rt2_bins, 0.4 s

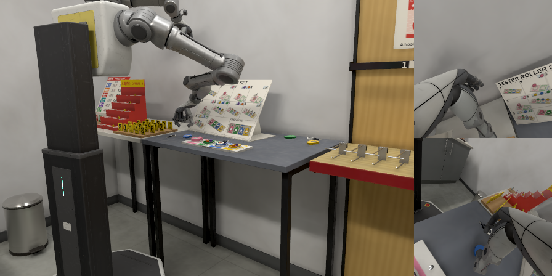R 481 -135 917, 0 0 -100, -11 99 0, 26, tips 15 21 123, 17 80 124, 7 47 80, -11 43 71. L 675 -41 1347, 0 0 -100, -100 0 0, 104, tips 9 10 133, 25 -112 135, 7 -113 135, -11 -113 131. Base. Camera -953 -1142 1196, 84 51 -19, 51 -86 -3

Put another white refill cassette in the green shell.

0 150 192 110 128 130 181 191 128 128 128 128 128 128 128 128 128 128 128 128 128 129 128 128 128 128 0 128 128 128 128 128 128 128 128 128 128 128 128 128 128 128
